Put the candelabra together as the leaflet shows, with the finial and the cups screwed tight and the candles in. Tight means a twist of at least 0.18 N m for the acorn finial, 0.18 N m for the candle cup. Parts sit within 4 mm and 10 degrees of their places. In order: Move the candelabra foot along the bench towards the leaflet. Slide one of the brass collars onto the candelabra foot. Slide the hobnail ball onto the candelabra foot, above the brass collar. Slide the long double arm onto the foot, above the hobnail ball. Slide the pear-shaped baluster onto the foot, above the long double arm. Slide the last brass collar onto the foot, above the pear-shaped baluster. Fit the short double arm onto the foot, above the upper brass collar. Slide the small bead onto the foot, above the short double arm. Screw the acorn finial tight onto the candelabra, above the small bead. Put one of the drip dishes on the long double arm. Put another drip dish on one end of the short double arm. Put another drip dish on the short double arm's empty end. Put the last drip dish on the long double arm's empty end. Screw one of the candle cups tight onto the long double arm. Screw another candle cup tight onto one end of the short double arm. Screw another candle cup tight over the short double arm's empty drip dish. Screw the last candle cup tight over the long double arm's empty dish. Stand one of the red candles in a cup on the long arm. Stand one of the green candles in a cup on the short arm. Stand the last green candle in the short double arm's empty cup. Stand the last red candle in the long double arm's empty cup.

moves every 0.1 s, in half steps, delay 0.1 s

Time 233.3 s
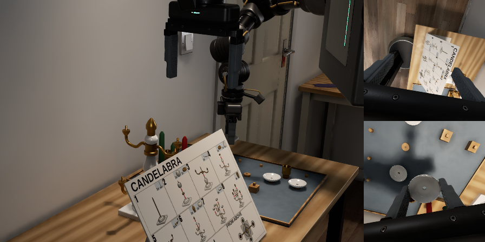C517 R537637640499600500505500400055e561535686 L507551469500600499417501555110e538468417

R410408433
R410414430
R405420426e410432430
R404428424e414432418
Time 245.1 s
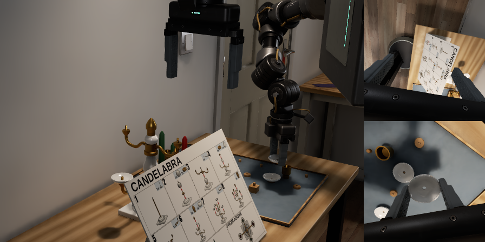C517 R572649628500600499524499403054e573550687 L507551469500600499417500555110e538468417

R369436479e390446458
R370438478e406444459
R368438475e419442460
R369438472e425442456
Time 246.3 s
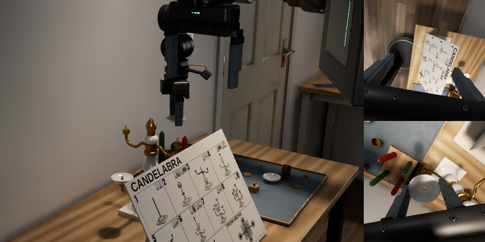C517 R493615612501600500524500403054e527522658 L507551469500600499417500555110e538468417

R365472467e441468397
R373478467e445472385
R386484470e454486387
R419498475
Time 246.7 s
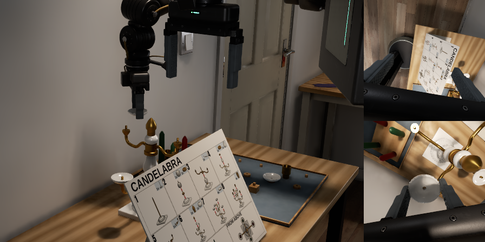C517 R467609606501600499524499403054e516516638 L507551469500600499417501555110e538467417

R448506484
R475508495
hold
hold
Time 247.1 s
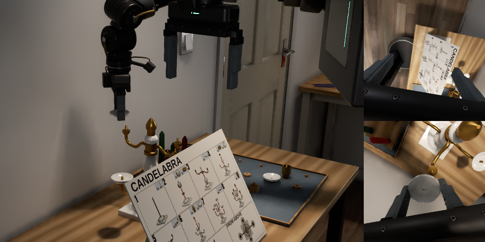C517 R457609603500600500524500403054e511518623 L507551469500600500417500555110e538468417

hold
hold
hold
hold
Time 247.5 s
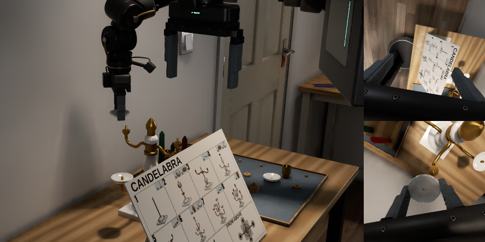C517 R457610603500600500524500403054e511518623 L507551469500600500417500555110e538468417

R502500499
hold
hold
R500500500
hold
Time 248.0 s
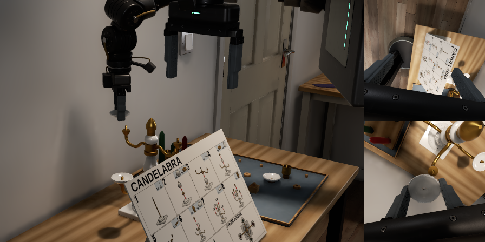C517 R457610603500600500524500403054e511519623 L507551469500600500417500555110e538468417

hold
R514504486
R528508474
R528516474
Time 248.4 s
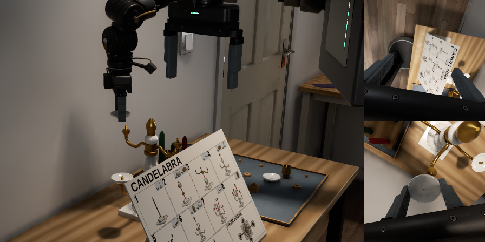C517 R459610601500600500524500403054e511519624 L507551469500600500417501555110e538468417

R519522485
R510524493
R503524498
R500524500
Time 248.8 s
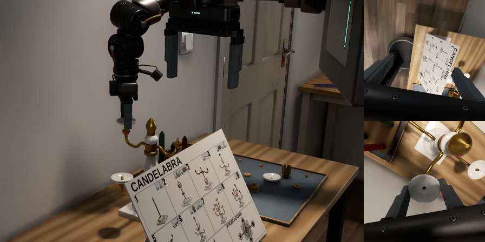C517 R462614598500600500524500403054e511521625 L507551469500600500417500555110e538468417

R500524500
R500514500
hold
hold
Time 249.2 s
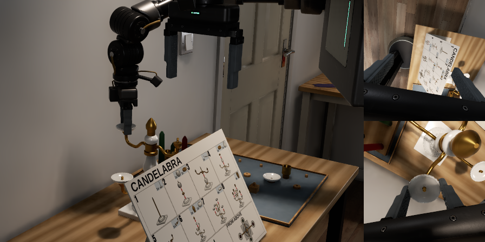C517 R462618598500600500524500403054e511524625 L507551469500600500417500555110e538468417

hold
hold
R500502500500500500517
hold
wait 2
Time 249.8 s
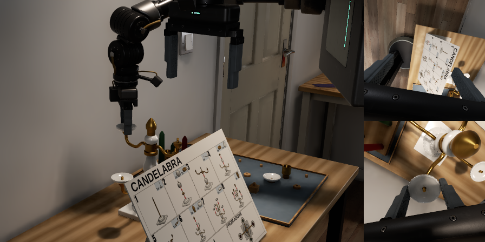C517 R462618598500600500524500403063e511524625 L507551469500600500417500555110e538468417

hold
hold
R507490503
R518474505
R529466514
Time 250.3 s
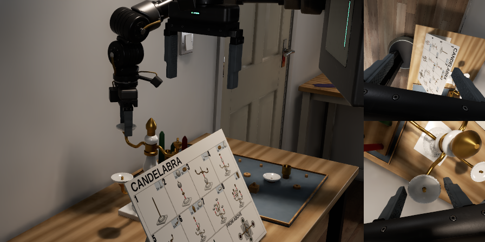C517 R462618598500600500524500403071e511524625 L507551469500600500417500555110e538468417

R535470527
R544484552e524476573
R557502582
R575524602
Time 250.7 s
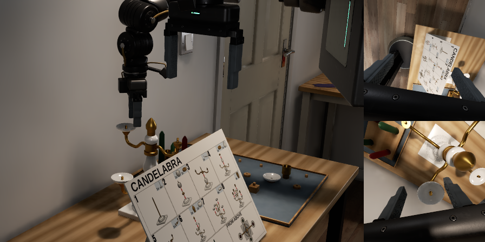C517 R469612603500600500524500403071e515519636 L507551469500600500417500555110e538468417

R588544607
R596554605500498500500
R600560597500492500500e571526597
R603566590499486498500e574524586
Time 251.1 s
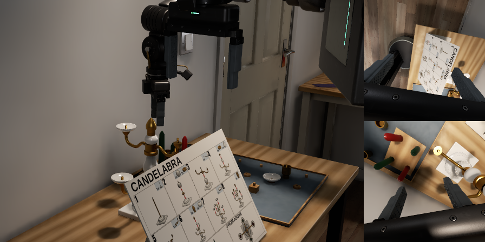C517 R485620624499600500524500403071e527522658 L507551469500600500417501555110e538468417

R600566582499480498500e574528576
R601572580500476500500e577532569
R604578577500472500500e580538562
R605584575500472500500e586548558
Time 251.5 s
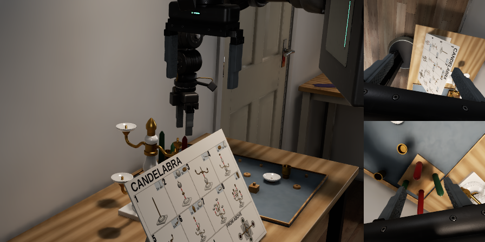C517 R505633641500600500537500407071e542527674 L507551469500600500417500555110e538468417

R606588574500472500500e589554551
R602586567500474500500
R597582560500478500500
R578570545500486500500e560536522
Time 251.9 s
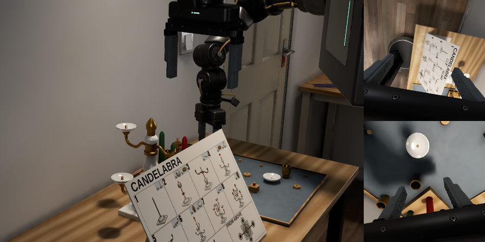C517 R526650656500600500554500416071e558537684 L507551469500600500417500555110e538468417

R553552530
R526530514501498502500
R509514506
hold
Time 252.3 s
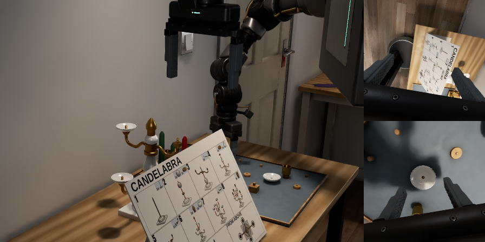C517 R538662662500600500559500419071e567543687 L507551469500600500417500555110e538468417

hold
R502498499
R502502499
R501516502
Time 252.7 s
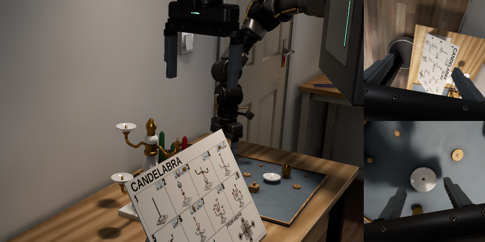C517 R538662662500600500559501419071e567543687 L507551469500600500417500555110e538468417

R499532503
R498536501
R497532499
R500526500
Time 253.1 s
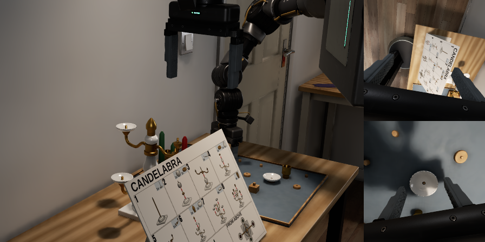C517 R538667663500600500559500419071e566546685 L507551469500600500417500555110e538468417

R501520502
R501514502
hold
hold
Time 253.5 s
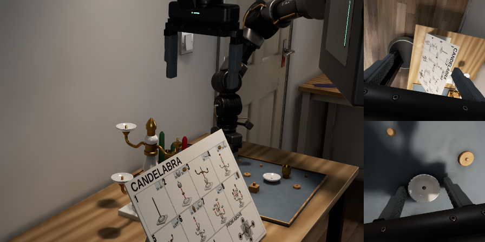C517 R538671663500600500559500419071e564549684 L507551469500600500417500555110e538468417

hold
R500500500500500500472
hold
hold
hold
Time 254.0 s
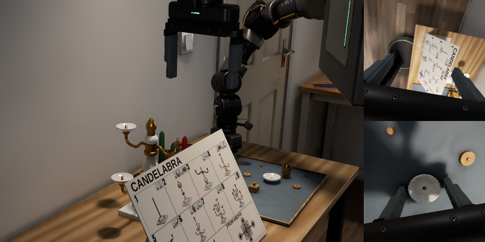C517 R538672663500600500559500419064e564549683 L507551469500600500417500555110e538468417

hold
hold
R502488499
R502470499
R500454500
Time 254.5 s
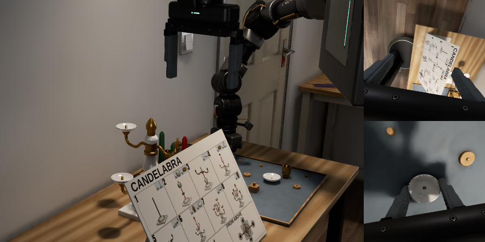C517 R538671663500600500559500419054e565549684 L507551469500600500417500555110e538468417

R500450500
R501460502
hold
hold
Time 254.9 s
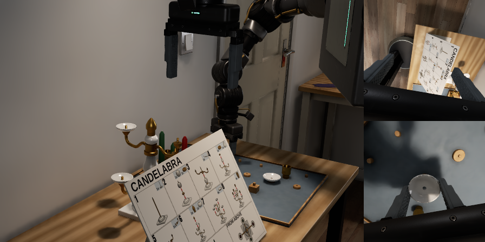C517 R538662663500600500559501419054e568543687 L507551469500600500417500555110e538468417

hold
hold
R495482489
R487460477
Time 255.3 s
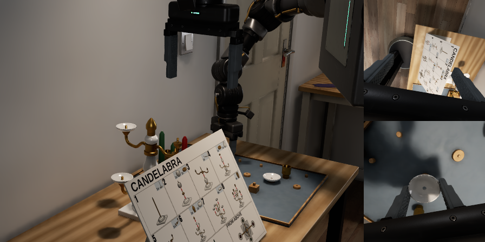C517 R538662663500600500559500419054e568543687 L507551469500600500417501555110e538468417

R475436454e480468499
R466424434
R455414414
R449410402499500498500
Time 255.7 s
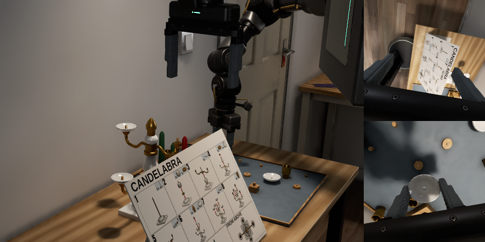C517 R534651655499600500559501419054e565538687 L507551469500600499417500555110e538468417

R450412399
R451418401e416468453
R450422399e409462443
R446424397e408462434
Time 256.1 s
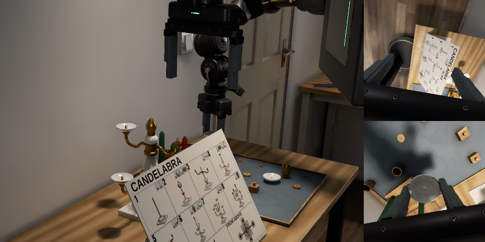C517 R524634636500600500559500419054e551532680 L507551469500600499417501555110e538468417

R444428391e406464420
R443436389e410466411
R443440384e413456404
R444446383e420444397
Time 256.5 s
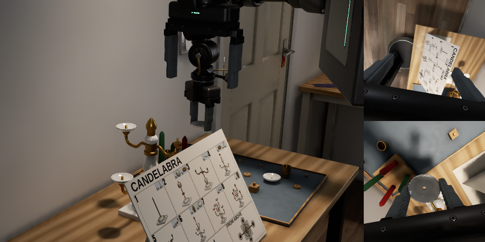C517 R513619615500600500559500419054e533525665 L507551469500600499417501555110e538467417

R443450382e428450387
R444454383e439460389
R448468388e450468392
R454482401e460468397
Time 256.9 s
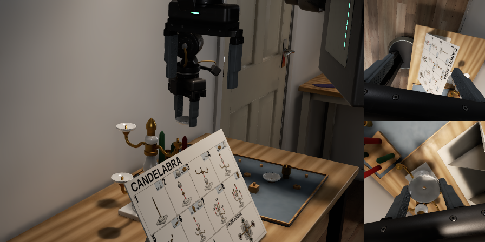C517 R502609591500600500559500419054e519515644 L507551469500600500417500555110e538468417

R464498428e474482421
R476504456e485498452
R487506480
hold
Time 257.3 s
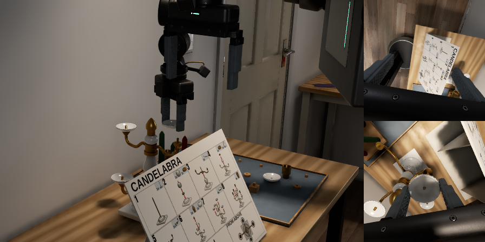C517 R494608576500600500559500419054e512512627 L507551469500600500417500555110e538468417

hold
hold
hold
R516510502
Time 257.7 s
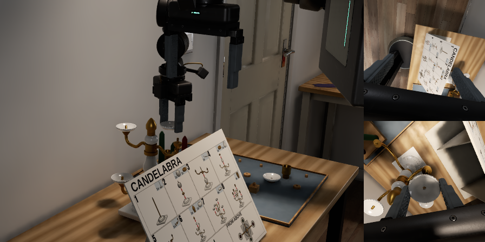C517 R494608575500600500559500419054e512512626 L507551469500600500417501555110e538468417

R529520505
R528526506
R515528504
R506528501
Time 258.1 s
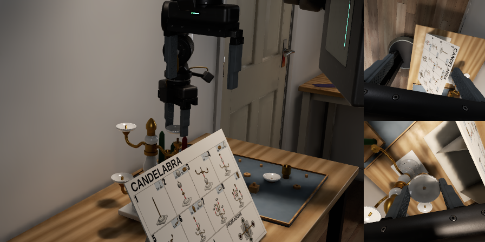C517 R498611575500600500559500419054e512515628 L507551469500600500417500555110e538468417

R502526499
R498520497
R499518498
R502512499
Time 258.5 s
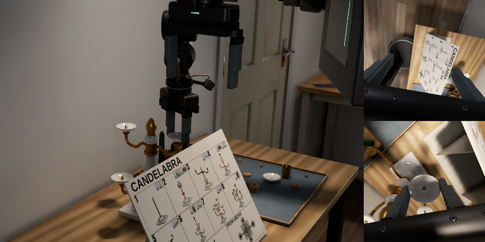C517 R498616576500600500559500419054e512519627 L507551469500600500417500555110e538468417

hold
hold
hold
hold
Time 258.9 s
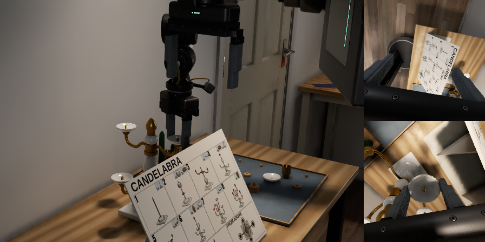C517 R498618575500600500559500419054e512520627 L507551469500600500417500555110e538468417

R500500500500500500517
hold
hold
hold
hold
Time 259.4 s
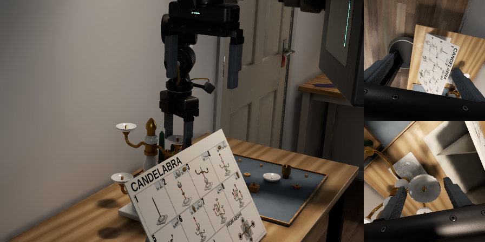C517 R498618575500600500559500419071e512520627 L507551469500600500417500555110e538468417

hold
R505492504
R517476511
R520468520
R519470533
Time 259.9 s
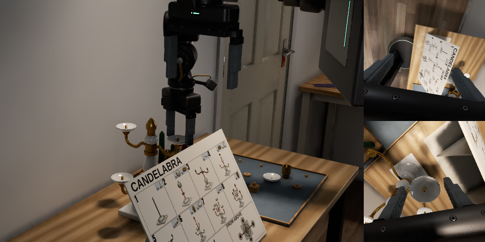C517 R500615577500600500559500419071e512518628 L507551469500600500417500555110e538468417

R519484557e520482552
R524504583e530494574
R537526603e541510595
R553544609e550526601
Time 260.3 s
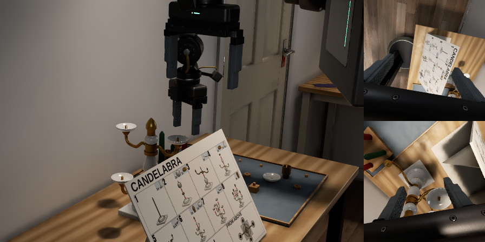C517 R504613589500600500559500419071e516515639 L507551469500600500417500555110e538468417

R568556606
R582560599
R590558589
R594558580
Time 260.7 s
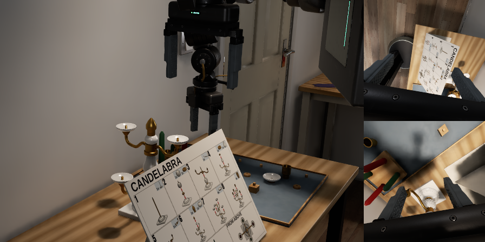C517 R518624610500600500559500419071e527522658 L507551469500600500417500555110e538468417

R599560573
R601564570
R607568568e604562573
R607570564e606554566
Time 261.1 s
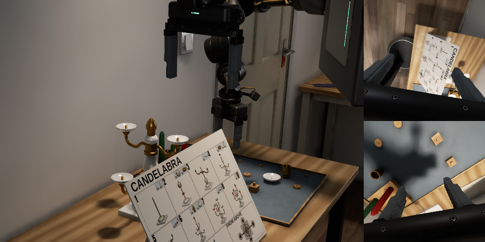C517 R538637624500600500559500419071e543532674 L507551469500600500417500555110e538468417

R611572559e618556559
R610572554e619548549
R609568548
R599562540
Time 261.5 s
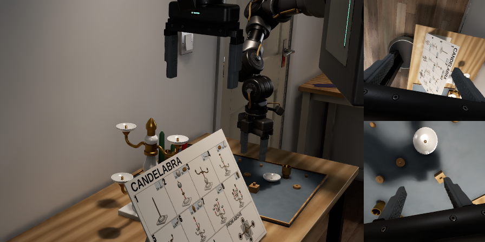C517 R560651636500600500559500419071e565543686 L507551469500600500417500555110e538468417

R578552530
R551538519
R528524510
hold
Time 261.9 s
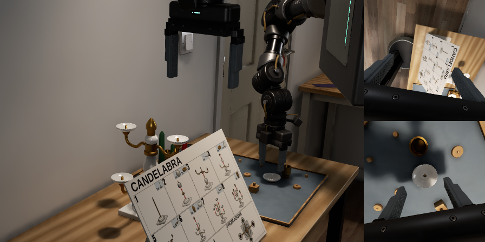C517 R574661642500600500559500419071e580547690 L507551469500600500417500555110e538468417

hold
R499500498
hold
R500504500
R500518500
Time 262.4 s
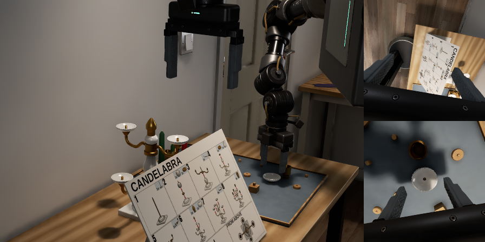C517 R575662642500600500559500419071e581548690 L507551469500600500417500555110e538468417

R502534499
R501540497
R501536497e501528490
R500528500
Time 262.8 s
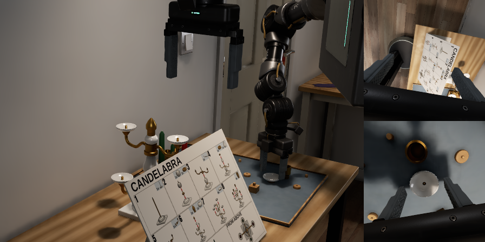C517 R575668642500600500559500419071e579552688 L507551469500600500417500555110e538468417

R501522502
R500512500
R500506500
hold
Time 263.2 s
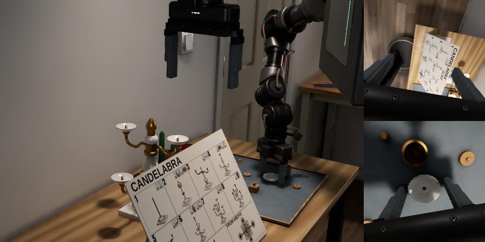C517 R575672642500600500559500419071e579555687 L507551469500600500417500555110e538468417

hold
hold
R500498500500500500472
hold
hold
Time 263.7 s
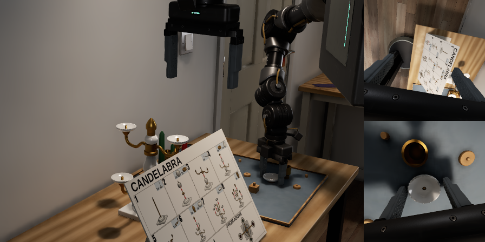C517 R575672642500600500559500419061e579555687 L507551469500600500417500555110e538468417

hold
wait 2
R500490500
R500470500
R500454500
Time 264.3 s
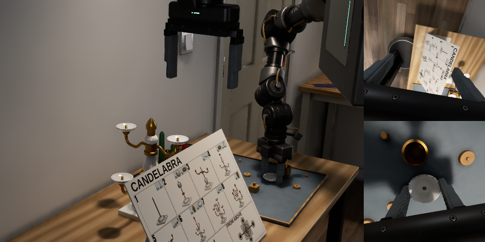C517 R575671642500600500559500419054e580555687 L507551469500600500417500555110e538468417

R500450500
R500460500
hold
hold
